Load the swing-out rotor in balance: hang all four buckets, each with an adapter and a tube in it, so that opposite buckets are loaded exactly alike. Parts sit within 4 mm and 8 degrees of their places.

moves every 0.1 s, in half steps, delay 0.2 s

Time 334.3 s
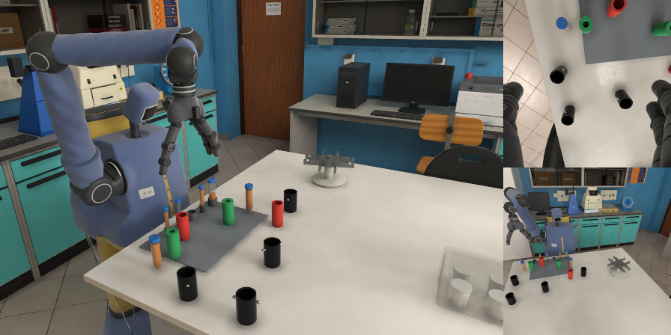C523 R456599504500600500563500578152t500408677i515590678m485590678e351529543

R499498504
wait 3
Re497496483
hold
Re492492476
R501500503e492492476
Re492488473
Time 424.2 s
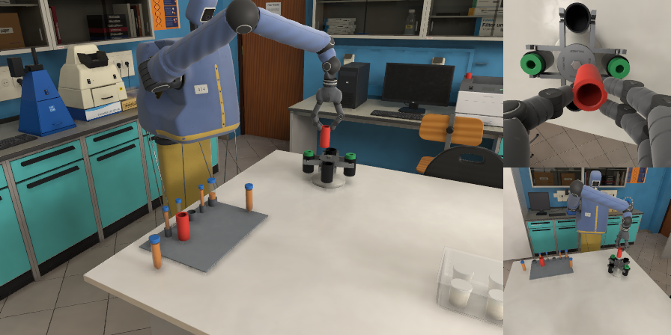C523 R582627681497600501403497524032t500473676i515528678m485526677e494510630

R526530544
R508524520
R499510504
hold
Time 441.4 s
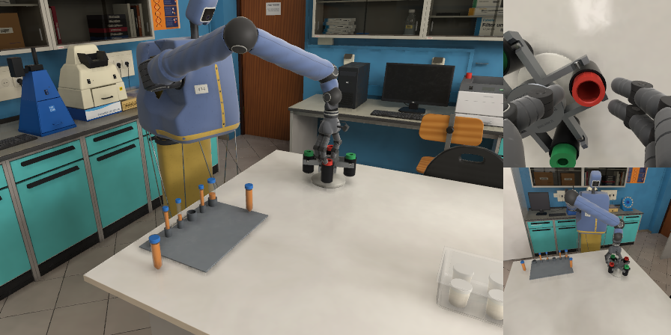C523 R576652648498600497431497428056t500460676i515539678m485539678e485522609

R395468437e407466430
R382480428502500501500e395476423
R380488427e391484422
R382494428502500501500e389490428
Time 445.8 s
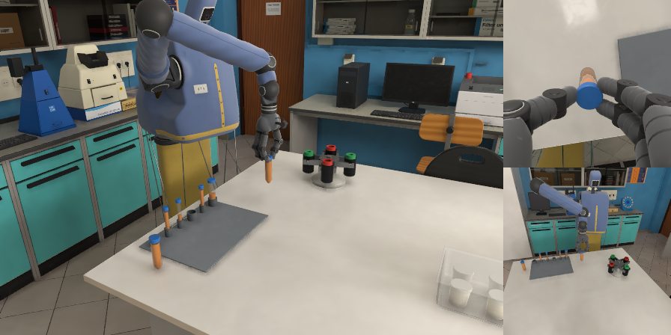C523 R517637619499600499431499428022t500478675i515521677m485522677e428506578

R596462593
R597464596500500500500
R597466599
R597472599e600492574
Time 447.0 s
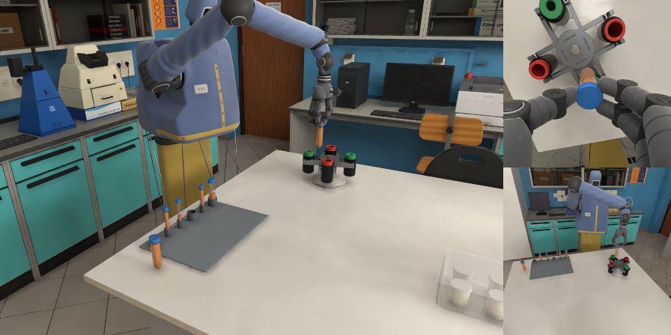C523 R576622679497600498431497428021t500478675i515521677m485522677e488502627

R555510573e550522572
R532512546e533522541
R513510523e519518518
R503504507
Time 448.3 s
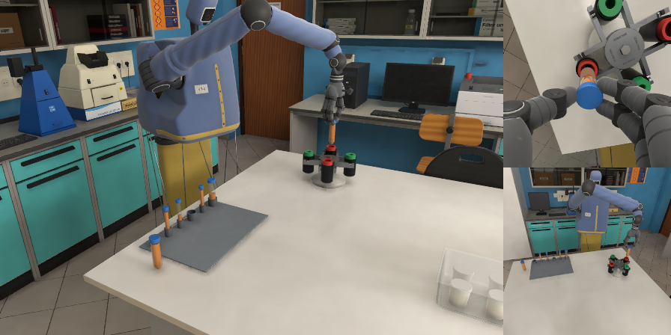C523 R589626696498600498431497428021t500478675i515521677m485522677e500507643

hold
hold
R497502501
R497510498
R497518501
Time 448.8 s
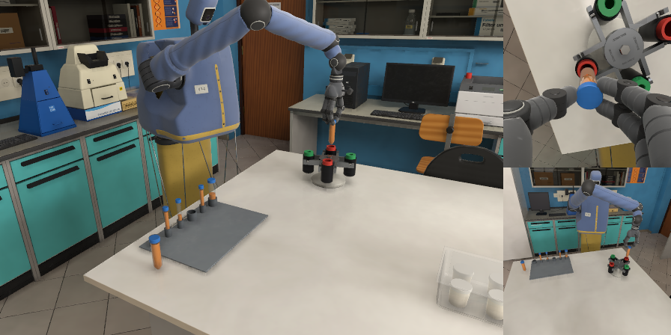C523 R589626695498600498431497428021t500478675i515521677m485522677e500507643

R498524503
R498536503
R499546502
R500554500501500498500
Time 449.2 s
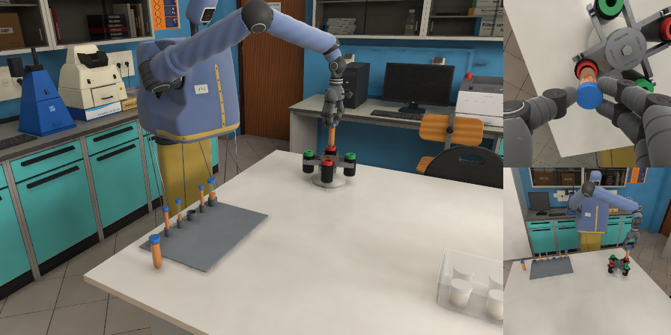C523 R589631695498600498431497428021t500478675i515521677m485522677e501510642

R499554502
R496550502
R496542502
R496534502
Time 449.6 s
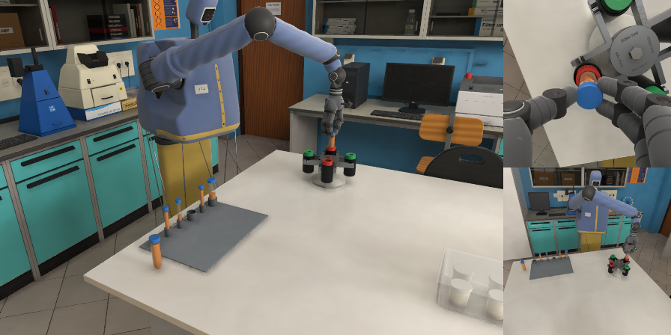C523 R589643695498600499431498428021t500478675i515521677m485522677e504517641

R499524502
R499510502
hold
hold
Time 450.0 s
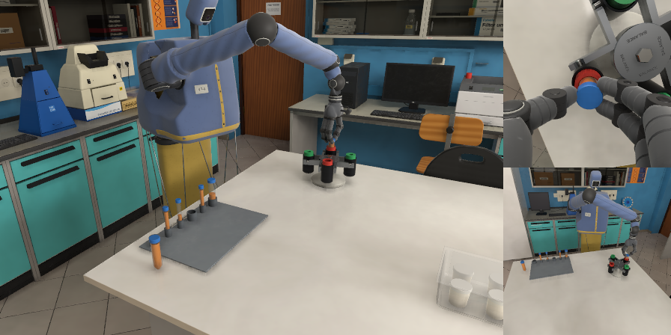C523 R589649695498600499431498428021t500478675i515521677m485522677e505521640

R496500499
R497504498t500517494i500486496m500486495
R497504498t500506499i500495499m500495499
R497500501t500499500i500501500m500501500
Rt500498500i500502500m500502500
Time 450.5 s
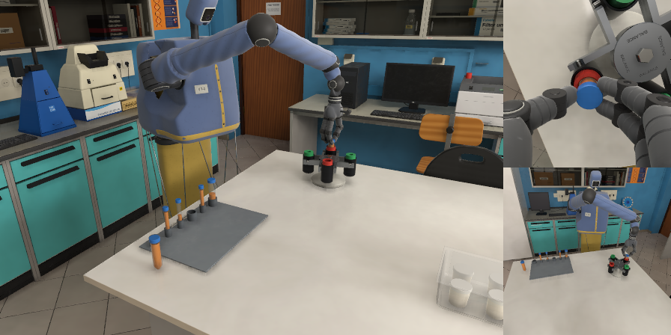C523 R589650695498600499431498428022t500477676i515521677m485522677e505521640

Rt500497500i500503500m500503500
Rt500496500i500504500m500504500
Rt500491500i500510500m500509500
hold
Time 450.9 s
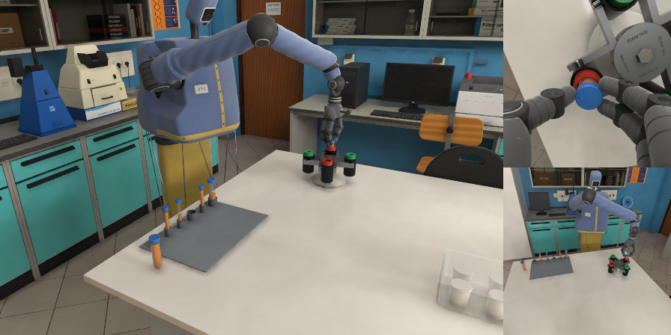C523 R589650695498600499431498428028t500474676i515524678m485525678e505521640

Ri500506500
hold
R497494501
R499484502
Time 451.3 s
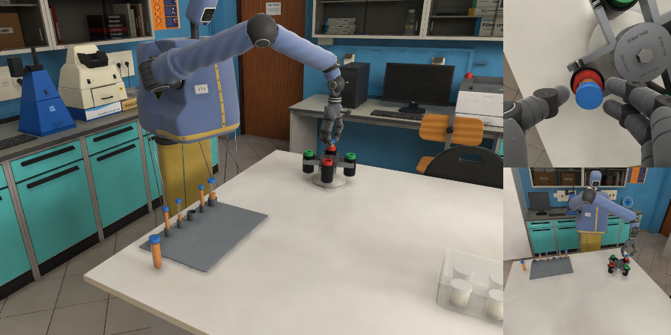C523 R589650695498600499431498428044t500466676i515532678m485533678e505521640

R496466499
R482440491500502500500
R462420477500506500500
R431424456500510500500t500503500i500498500m500498500
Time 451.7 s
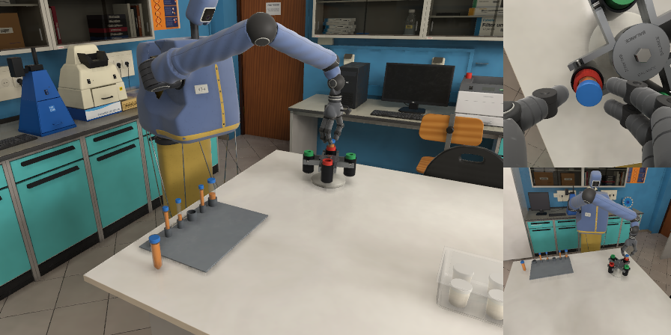C523 R588646695498600499431498428045t500466676i515533678m485533678e503517639

R401444439502512501500t500499500i500501500m500501500
R385466423502514501500t500503500i500497500m500498500e415470397
R382480418502514501500t500499500i500501500m500500501
R380488420501514503500
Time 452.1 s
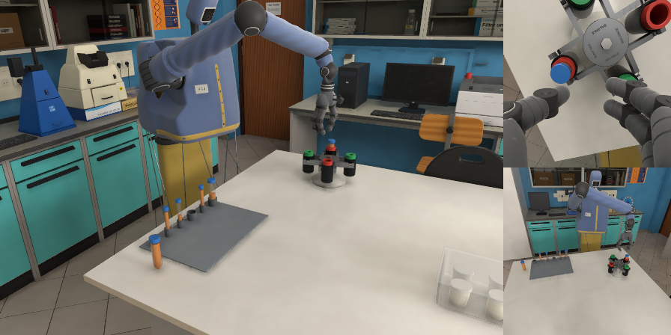C523 R573632685499600499425499433043t500466676i515532678m485533678e488508622

R382492421501516503500
R385498420501516503500e403496411
R388504420499518502500e400498416
R386506421499518502500e396504421
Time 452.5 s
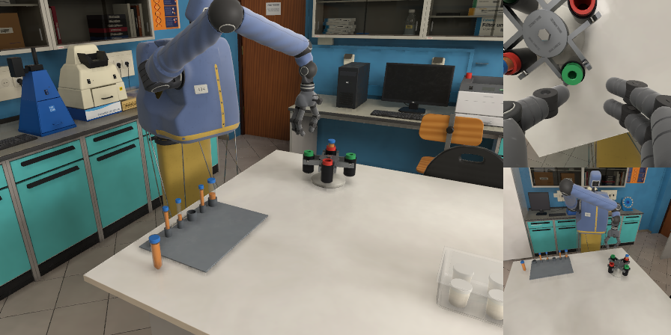C523 R549630667500600500419500442044t500466676i515533678m485533678e467505601

R385508423501518503500e393510423
R385510423501518503500e388512427
R386512421501518503500e381514433
R384514422499518502500e376518436
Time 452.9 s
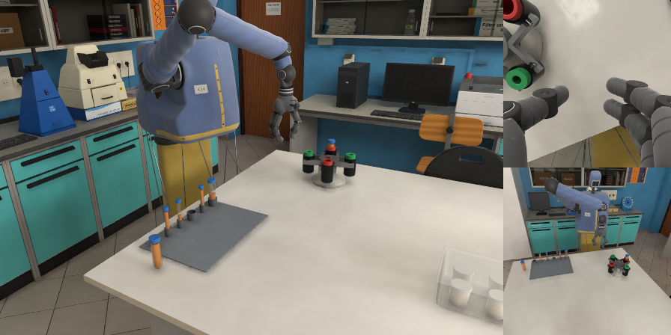C523 R525631650500600500412500453044t500466676i515533678m485533678e444506584

R384514422499518502500e370520442
R384518425499518502500e369524448
R386520426501518503500e364528455
R388518427499518502500e360530461
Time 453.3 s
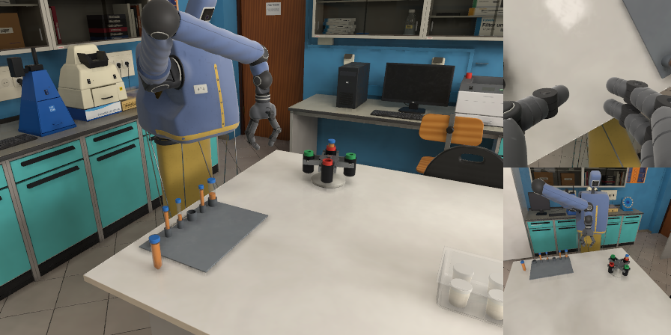C523 R501635633500600500406500465044t500466676i515533678m485533678e417510572

R388516427499516502500e354534470
R389520425499514502500e353540476
R387524424499514502500e350546484
R388530427499514502500e351550492
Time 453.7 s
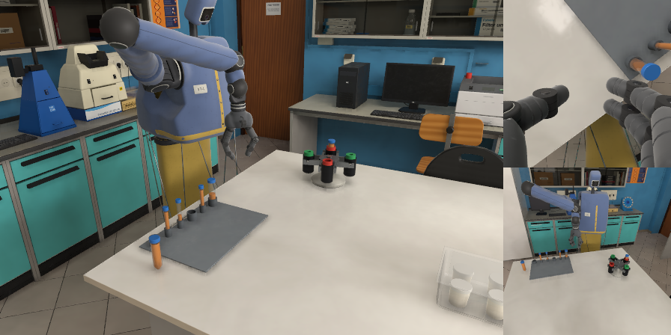C523 R477639617500600501403500476044t500466676i515533678m485533678e386517565

R394534432499512502500e359556499
R409534442499512502500e380554504
R429532452496510502500e407548505
R455528470e445534504
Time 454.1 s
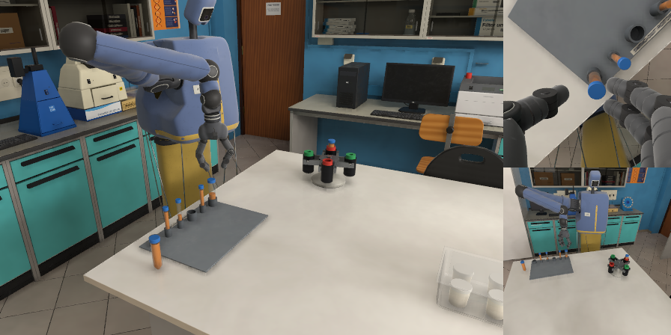C523 R454646601500600501401500486044t500466676i515533678m485533678e357527564

R480522484
R496510495499500502500
hold
hold
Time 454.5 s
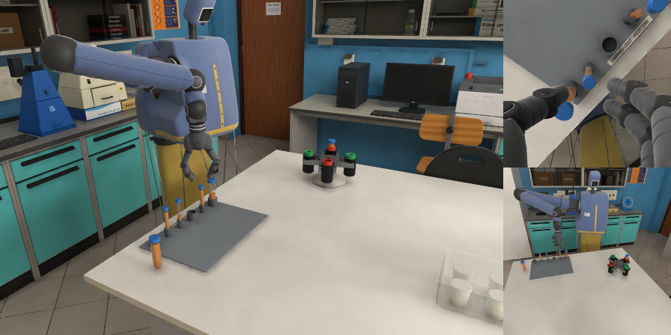C523 R446652595500600500401500489044t500466676i515533678m485533678e350532565

hold
hold
hold
R504498505
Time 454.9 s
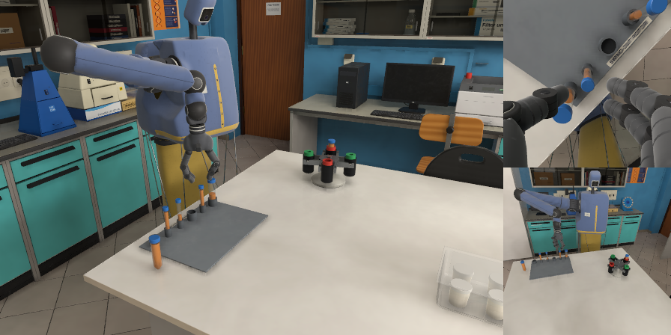C523 R446652595499600500401499489044t500466676i515533678m485533678e350532565

hold
hold
hold
R501512503
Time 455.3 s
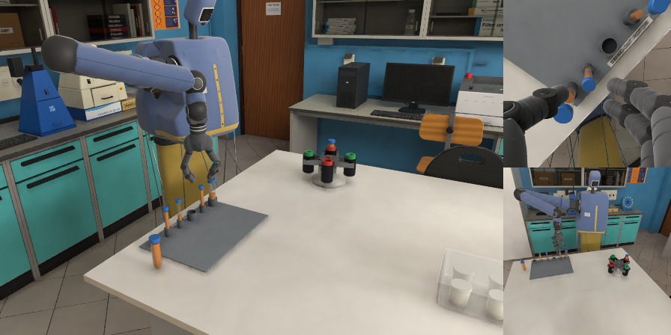C523 R446652595499600500401499489044t500466676i515533678m485533678e350532565

R503528502
R503536502
R502532501t500503500i500496500m500495499
R499524504t500504500
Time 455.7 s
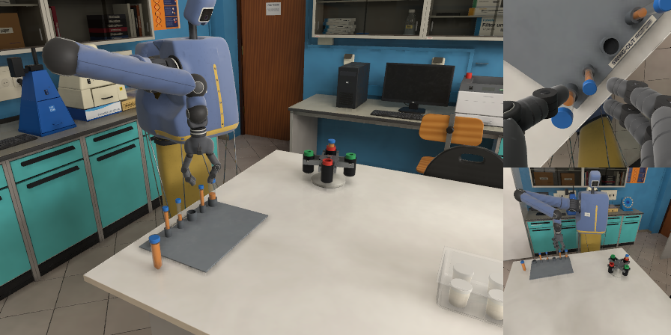C523 R447657595499600500401499489044t500466676i515533678m485533678e352535563

R501514506i500496500m500494499
R501506506t500504500i500496500m500495500
Rt500504500i500496500
Ri500496500m500496500
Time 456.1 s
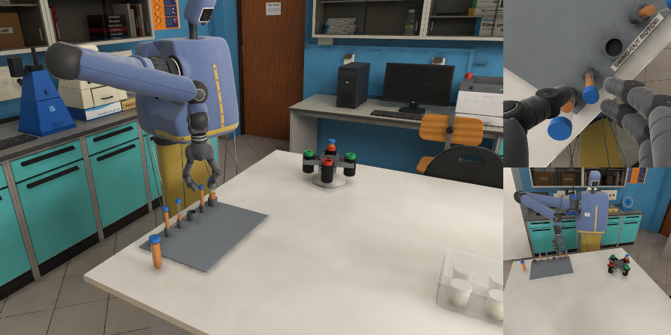C523 R447662595499600500401499489035t500470676i515528678m485527678e353537563

R501496503t500504500i500496500m500496500
Ri500496500m500496500
Rt500504500i500496500m500496500
Rt500504500i500496500m500496500
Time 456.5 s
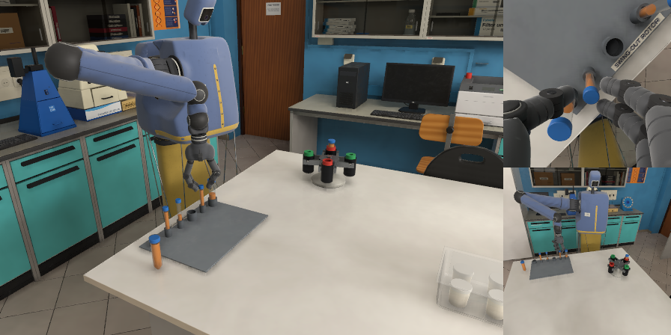C523 R447662595499600500401499489026t500475676i515524678m485522678e353537563

Ri500496500m500496500
Rt500504500i500496500m500496500
Ri500496500m500496500
Rt500503500i500496500m500496500
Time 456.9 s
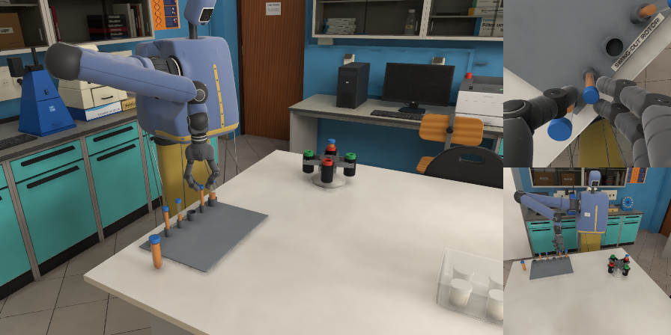C523 R447662595499600500401499489017t500479676i515519678m485518678e353537563

Rt500503500i500496500m500496500
Rt500504500i500496500m500496500
R501494503t500499500i500501500m500499500e493498503
R501482503t500507497i500494497m500494497e489490505
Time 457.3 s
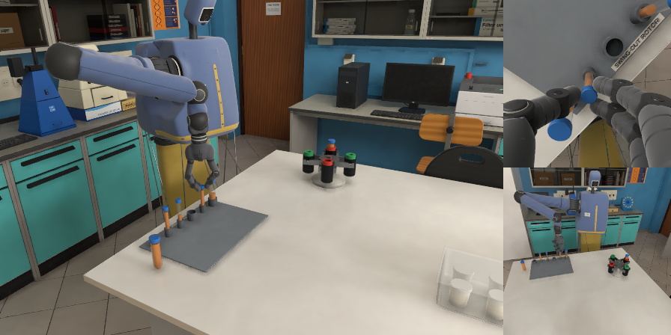C523 R447661595499600500401499489011t500482676i515516678m485514678e353537563

R503466502t500516492i500487494m500487494e488484507
R516440501t500524489i500481492m500482492e496472507
R537420506t500522490m500485494e516458508
R575422517m500486494e564446502
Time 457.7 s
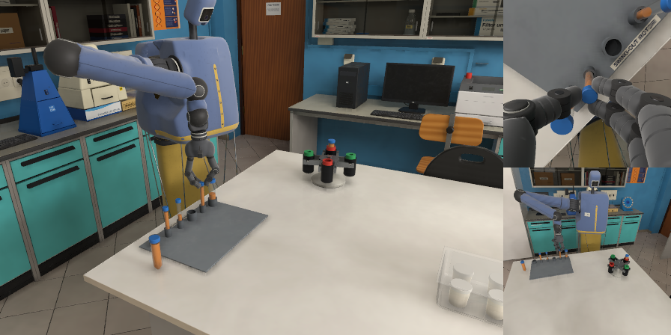C523 R448655595500600500401500489006t500484675i515515677m485511676e353533564

R608436529i500481492e609446499
R629446541e635446499
R631454552e638454506
R630460558500500500500e636462512
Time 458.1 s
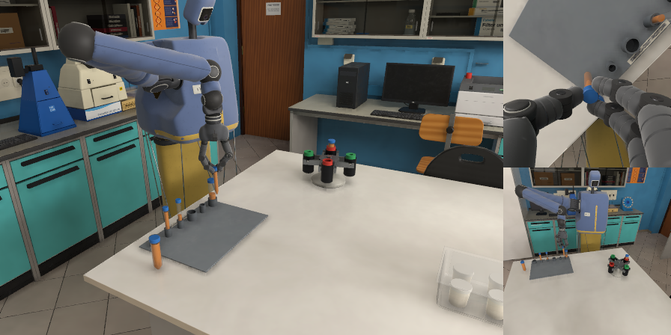C523 R468641600499600500401499489005t500485675i515515677m485511677e374520564

R626466560e635472518
R626468560500500500500e631476523
R630466558e630478529
R629468560e626482534
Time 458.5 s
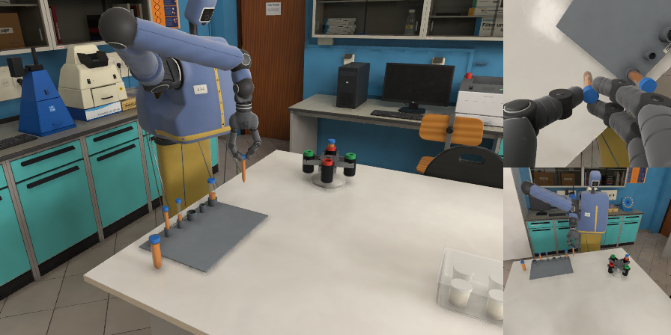C523 R495634612498600500401498489005t500485675i515515677m485511677e404512569

R629470562e623484539
R628474564e623488546
R628476564500500500500e621494552
R630478565e620498559
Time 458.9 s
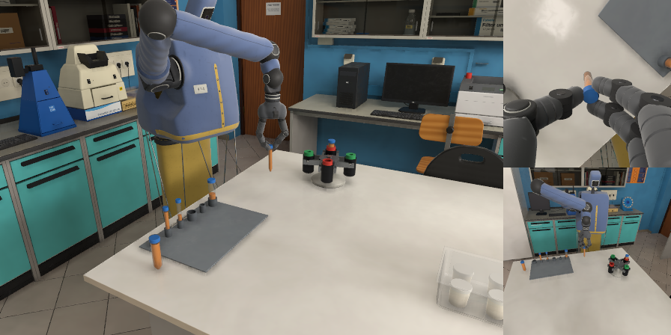C523 R522628624497600500401497489005t500485675i515515677m485511677e432507578

R630480565e616502564
R627484566e613504569
R626484567e611506575
R627484566e610508581
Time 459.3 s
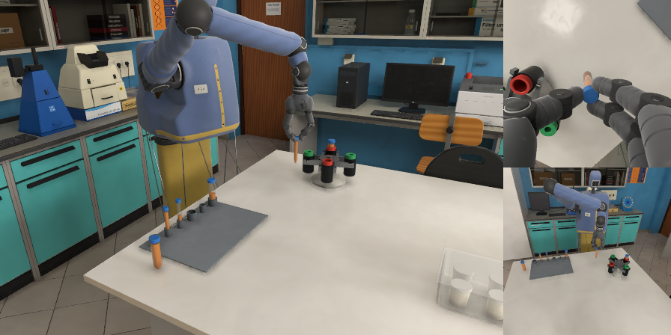C523 R549625637496600500401496489005t500485675i515515677m485511677e457506593

R628484564498500499500e607510588
R628484564e604514596
R625486565e598516602
R624492564
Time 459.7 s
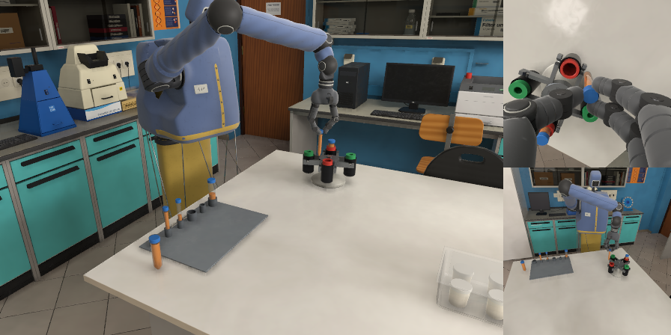C523 R575622651495600500401495489005t500485675i515515677m485511677e480508612

R617500562
R603508555e578516617
R585514545e564514606
R552516527e541518564
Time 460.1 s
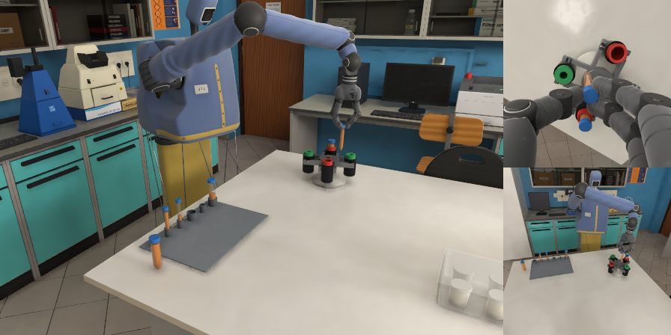C523 R600622663495600500401495489005t500485675i515515677m485510677e499511636

R523518513499500497500
hold
R498502496
hold
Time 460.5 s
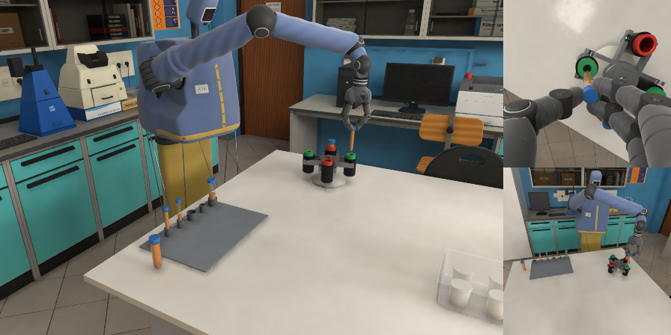C523 R607626667495600500401495489005t500485675i515515677m485510677e504514645

hold
hold
hold
R496498499
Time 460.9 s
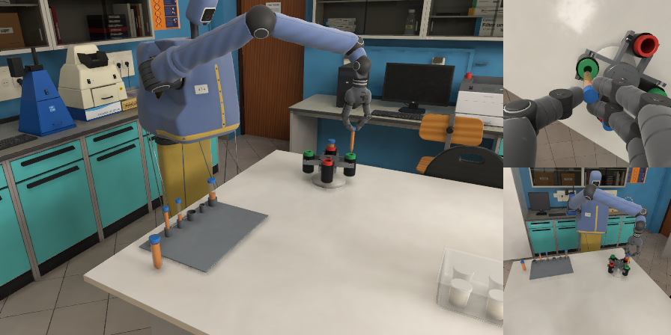C523 R607626667496600500401496489005t500485675i515515677m485510677e504514645

R494498498
Rt500519491i500480491
R496496499
hold
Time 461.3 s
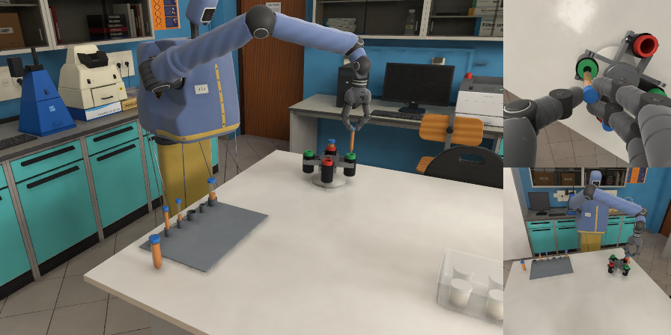C523 R607626667496600500401496489005t500485675i515515677m485510677e504514644

hold
R496502502498500499500
R496506502497500498500
R496514499
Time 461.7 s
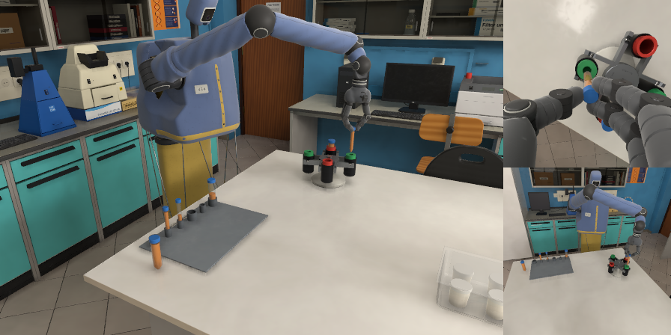C523 R607626667496600499401496489005t500485675i515515677m485510677e503514644

R496524499
R498538499
R497548501
R499552502
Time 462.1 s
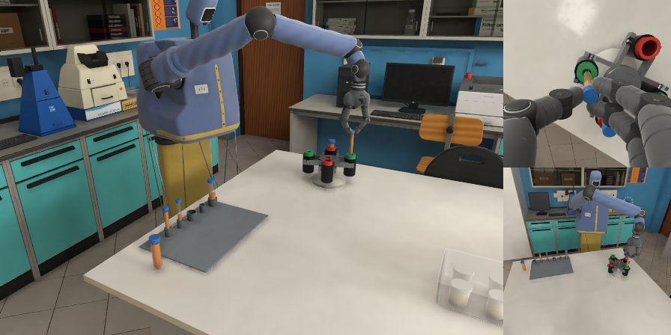C523 R607632666497600498401497489005t500485675i515515677m485510677e504517642

R499554502
R499550502
R498546503
R498536503
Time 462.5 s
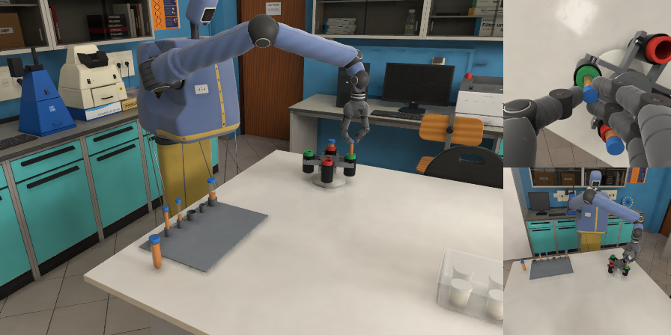C523 R607643666497600498401496489005t500485675i515515677m485510676e506524641

R499524502
R497510501
hold
hold
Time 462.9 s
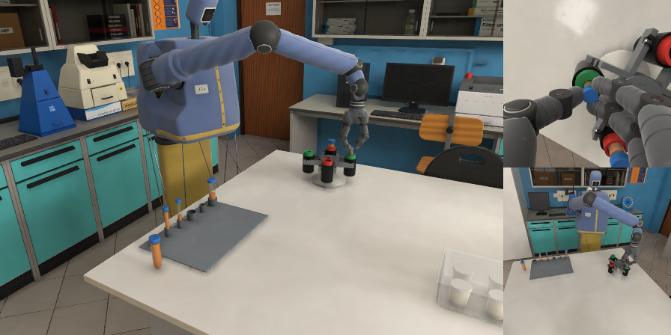C523 R607649667497600498401497489005t500485675i515515677m485510676e508527640

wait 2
R499498502t500510496i500489496m500494498
Rt500499500i500499500m500499500
Rt500499500i500501500m500501500
Rt500498500i500503500m500503500
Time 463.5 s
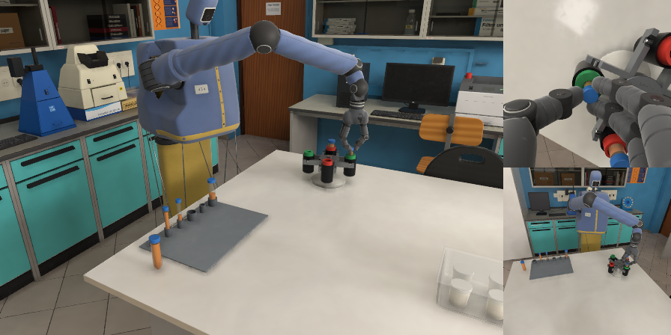C523 R607649667497600498401497489006t500484675i515515678m485511677e508527640

Rt500497500i500504500m500504500
Rt500491500i500508500m500512500
Rt500489501i500510500m500516501
Rt500492501i500508500m500513501
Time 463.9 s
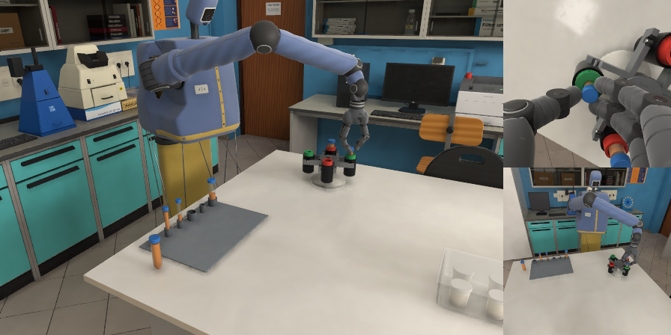C523 R607649667497600498401497489016t500480675i515520678m485515677e508527640

Ri500504500m500506501
hold
R497490501
R496476502
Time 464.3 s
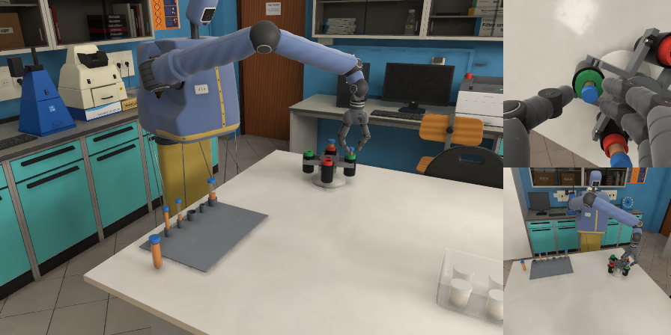C523 R607649667497600498401497489033t500472676i515527678m485527678e508527640

R484460492
R462452470
R435452447t500494500i500505500m500505500
R409456427
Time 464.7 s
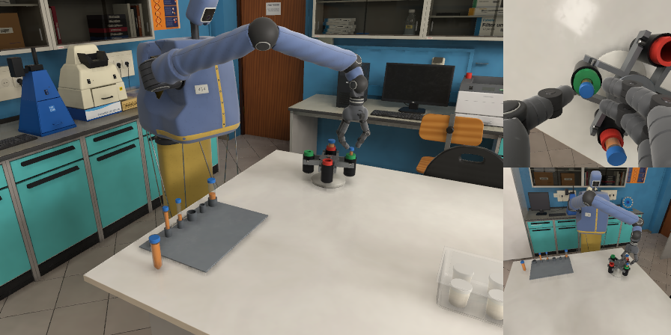C523 R604643664497600498401497489033t500472676i515527678m485527678e504522636

R393462419m500505500
R384468415e407458402
R383478419e405464408
R384484425e405472412
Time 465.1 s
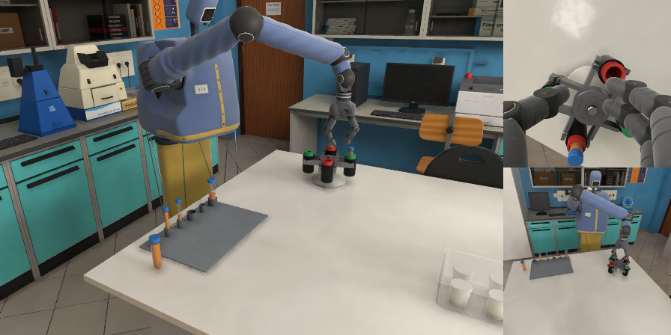C523 R584635648498600498401498489043t500466676i515532678m485532678e486512616

R386490426e404482417
R386494426e401488422
R386496426501500503500e399490428
R386496426e396490433
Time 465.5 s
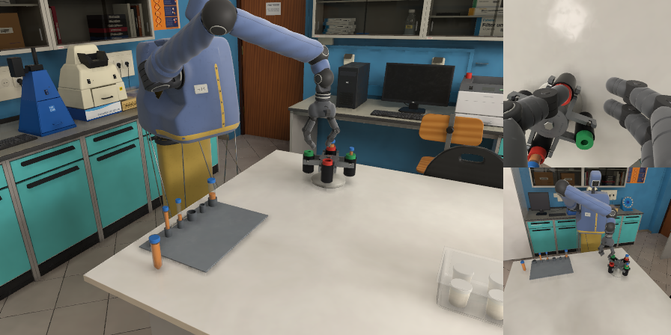C523 R560633631498600498401498489044t500466676i515532678m485533678e465507598

R384496425e391492436
R383494426502500501500e388494441
R383494426e383496445
R383498426e383500453
